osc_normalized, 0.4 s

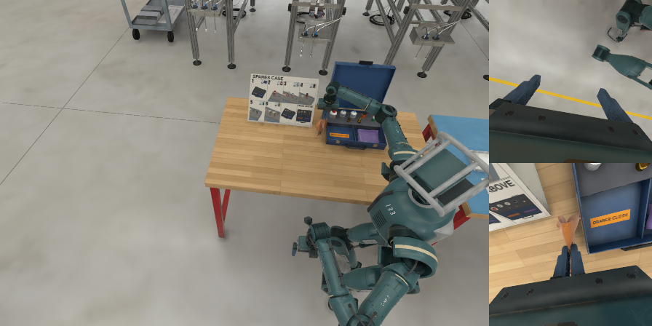R 424 -608 148, 0 0 -100, -98 -18 0, 4. L 361 247 167, 0 0 -100, -97 -26 0, 110. Base. Camera 475 711 1272, 20 -59 -79, -95 -32 0

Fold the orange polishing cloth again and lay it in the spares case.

[-0.232, -0.068, -0.150, 0.011, -0.055, 0.001, 0.92, 0.000, 0.000, 0.000, 0.000, 0.000, 0.000, -0.99, 0.000, 0.000, 0.000]
